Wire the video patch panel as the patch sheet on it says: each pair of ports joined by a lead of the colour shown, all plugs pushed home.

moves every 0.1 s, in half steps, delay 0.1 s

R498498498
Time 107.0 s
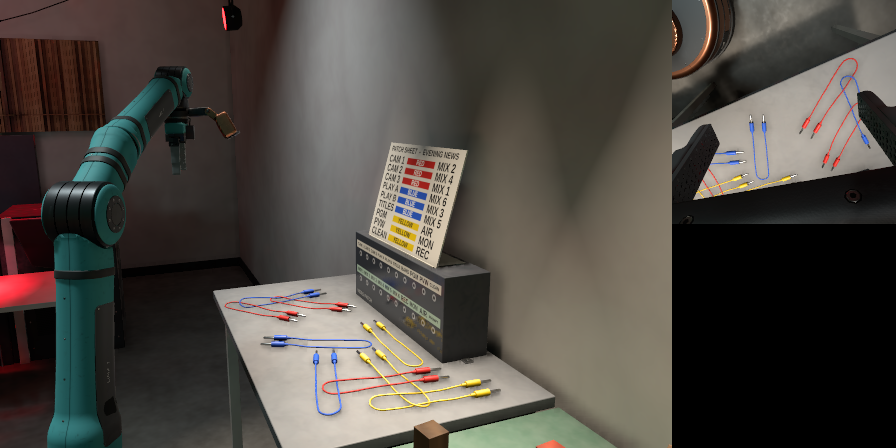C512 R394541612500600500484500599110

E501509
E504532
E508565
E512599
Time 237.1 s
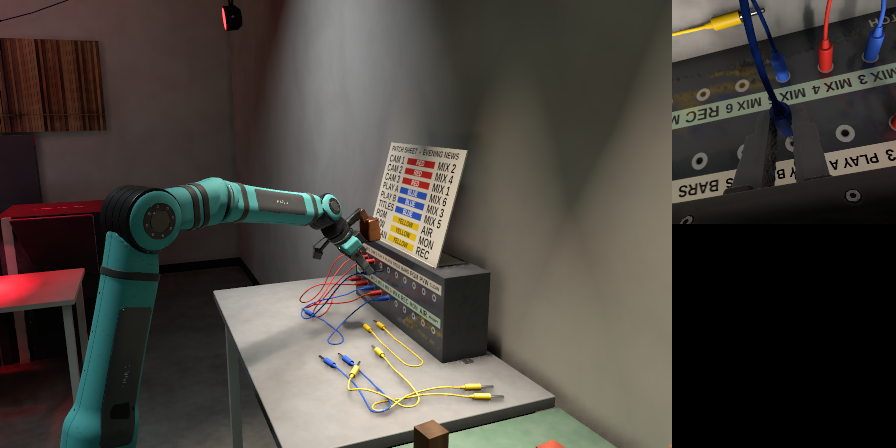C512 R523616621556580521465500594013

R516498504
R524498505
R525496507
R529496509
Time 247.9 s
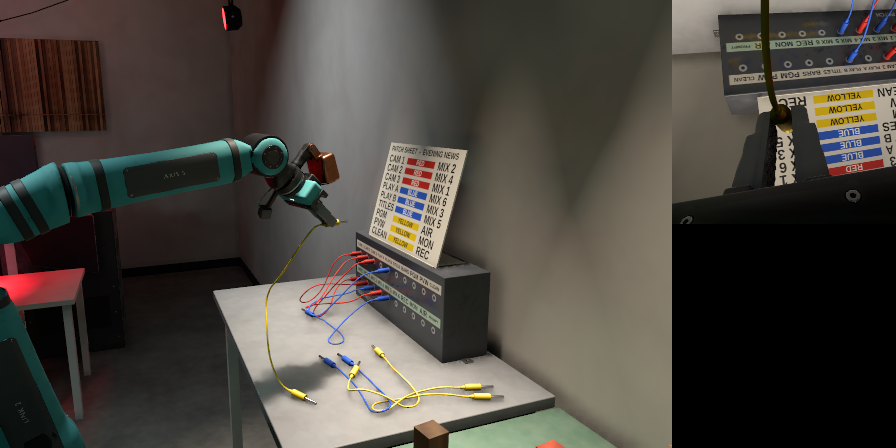C512 R497565549558569543440500580013

R531582542
R515540520
hold
hold
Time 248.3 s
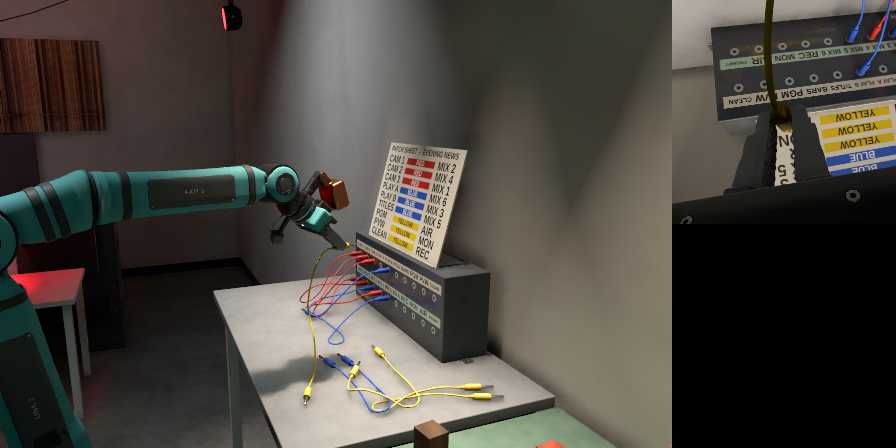C512 R503581558560569540445499583013

hold
hold
R521540519500506500500
R542582538500510500500
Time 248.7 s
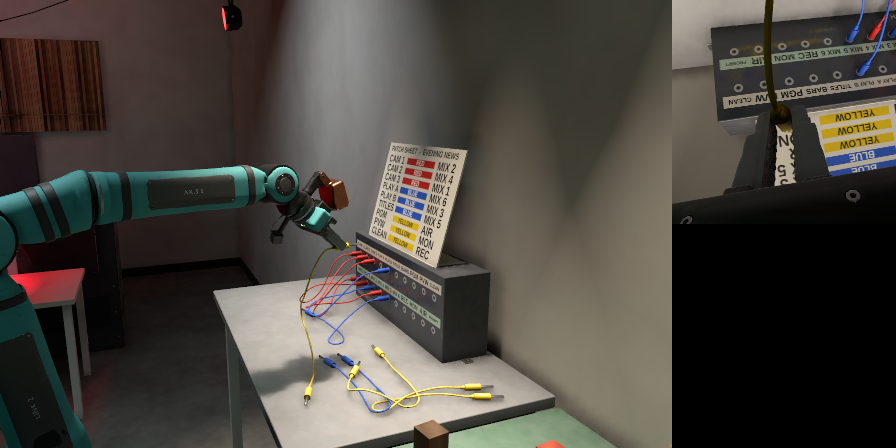C512 R503581558560569540445499583013

R560618554500514500500
R564626556498516499500
R562624556501516498500
R562624558501516498500
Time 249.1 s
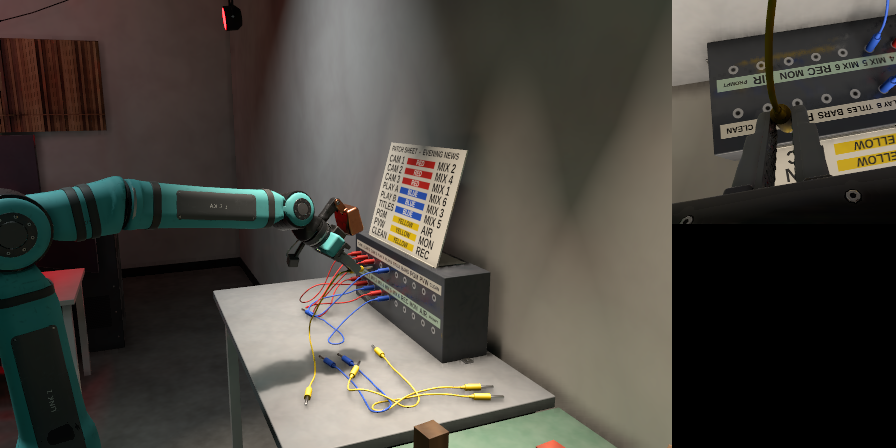C512 R513600567563569535452500588013

R563624556501516498500
R562622556501514498500
R562612551501512498500
R560598546501510498500
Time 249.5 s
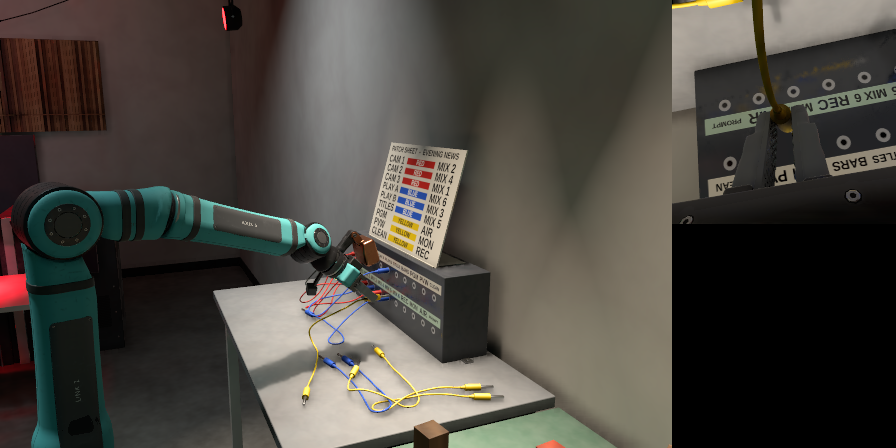C512 R524621577567569529460500592013

R556576537500508500500
R550556527
R538534517
R526520510
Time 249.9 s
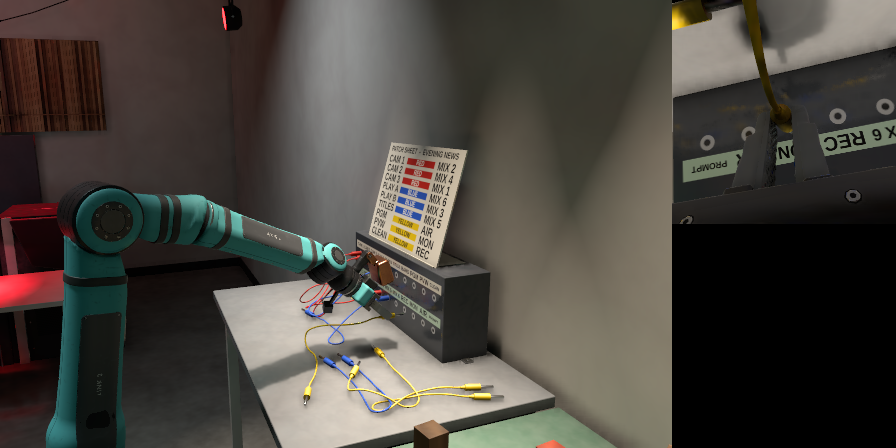C512 R534635583568569526464500593013

hold
R504500500
hold
hold
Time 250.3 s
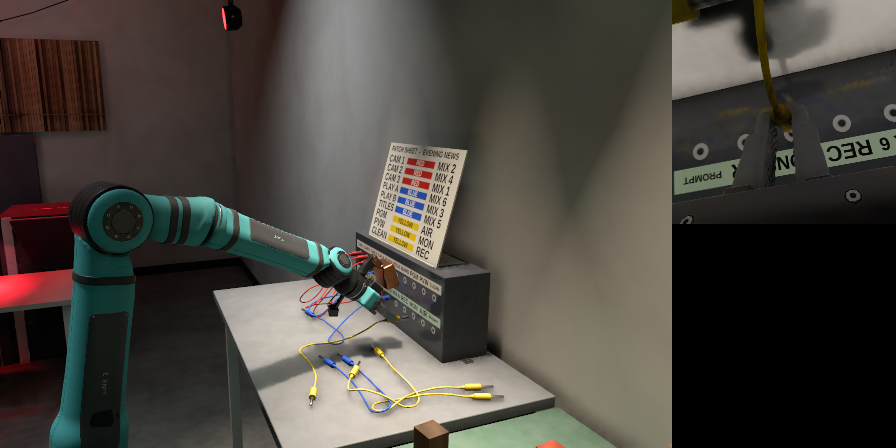C512 R536637584568569526464500593013

hold
R507496503501500498500
R517496506
R525496507
R527496508501500498500
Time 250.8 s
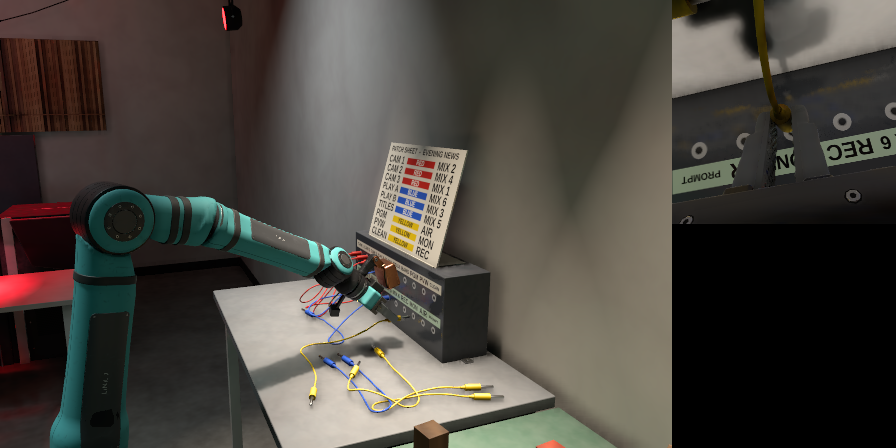C512 R538637585568568526464500593013

R529496509
R532496510
R534496511
R534496513
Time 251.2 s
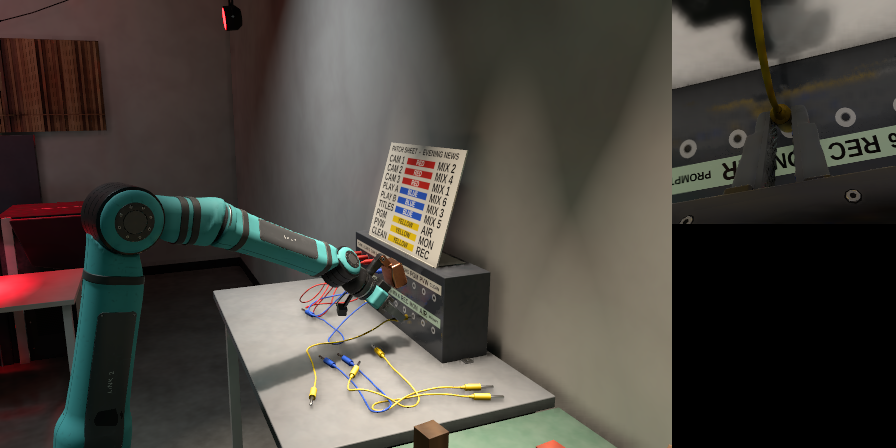C512 R542637586568568526464500593013

R528496511
R524496509
hold
hold
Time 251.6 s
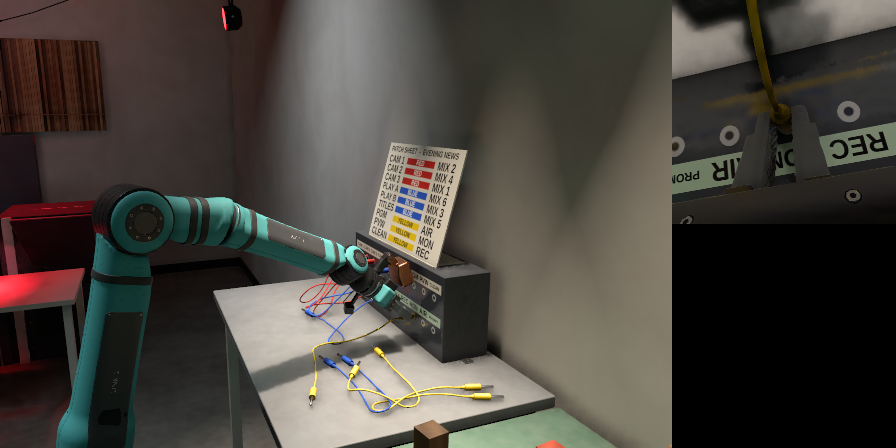C512 R546637588568569526465500594013

R504496501
R498496499
R496496499
hold
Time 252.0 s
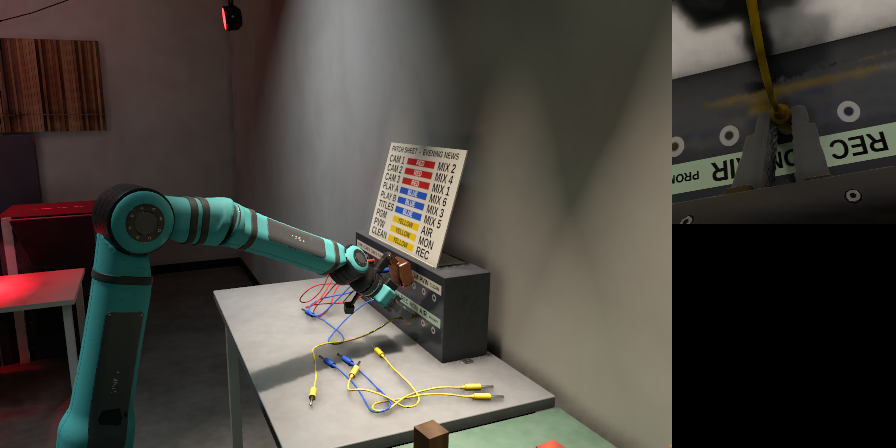C512 R546637588568569526465500594013

R497496497
hold
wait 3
R498496499
R498496499500500500513
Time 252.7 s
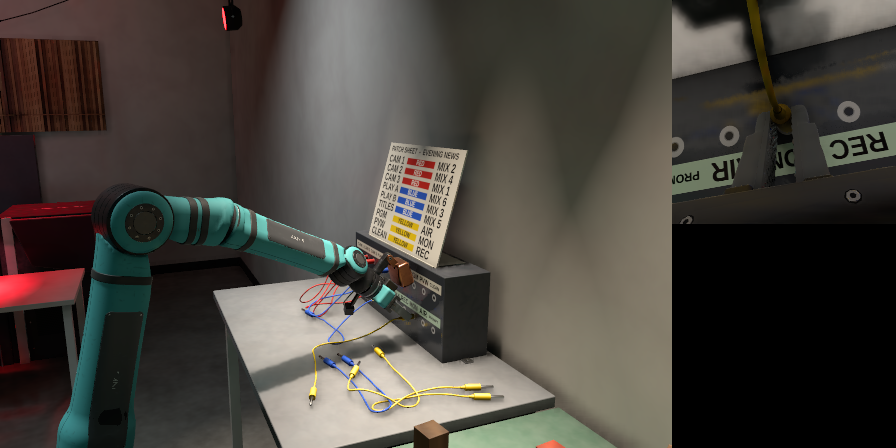C512 R546637588569568526464500593013

R496494499
R495490496500498500514
R486482491
R476470484499496502511
